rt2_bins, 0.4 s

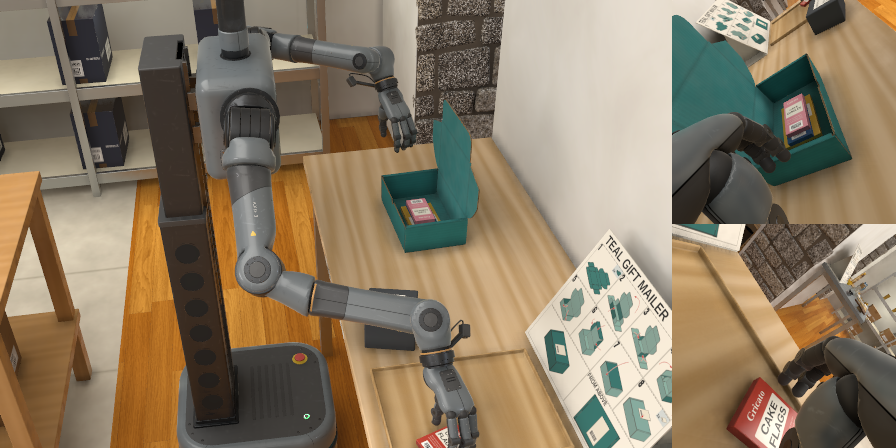R 391 -712 832, -17 -12 -98, 35 -94 6, 70, tips 17 4 124, 28 92 125, 6 90 125, -16 90 121. L 450 230 941, 0 2 -100, -36 93 1, 72, tips 17 -2 124, 28 -91 125, 6 -91 125, -17 -91 121. Base. Camera 91 -1681 2021, 8 81 -57, 99 -12 -3

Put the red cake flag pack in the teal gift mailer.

0 127 128 120 128 128 128 71 128 128 128 128 125 128 128 128 128 128 128 128 128 128 128 128 128 128 64 128 128 128 128 128 128 128 128 128 128 128 128 128 128 128
